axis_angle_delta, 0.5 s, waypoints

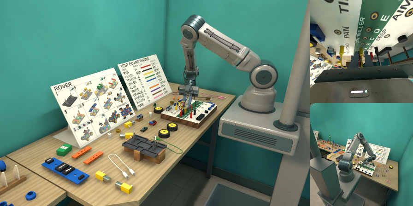R 429 -24 69, -18 64 -75, -97 -25 2, 18. Base. Camera -73 1168 609, 47 -80 -38, -85 -52 2

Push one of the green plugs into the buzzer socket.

position: 2.6 -1.3 8.0; rotation: -0.71 -0.22 0.67 3.1; gripper: 2.1
base: 0.0 0.0 0.0
